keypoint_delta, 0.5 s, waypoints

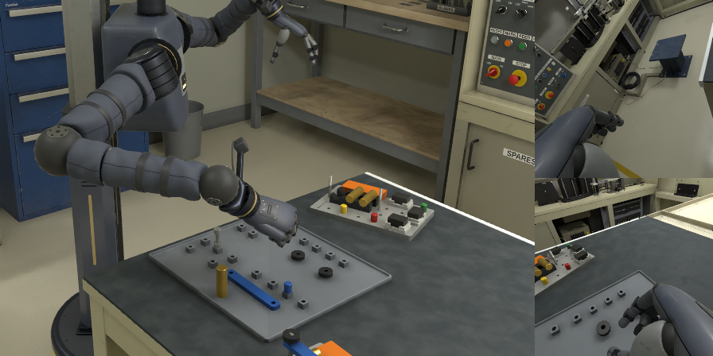R 43 693 1310, 4 77 64, 99 7 -15, 14, tips 15 26 125, 16 67 126, 6 43 74, -10 40 66, -21 40 59. L 93 546 2090, 0 100 0, -100 0 -3, 96, tips 15 12 123, 21 -106 124, 4 -106 125, -12 -107 122, -28 -104 102. Base. Camera 802, 1 41 91, 100 -3 0

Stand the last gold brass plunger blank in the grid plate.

R391547343508439550500434557t500500500i500500500m500500500r500500500l499500499 L500500500 B500500500
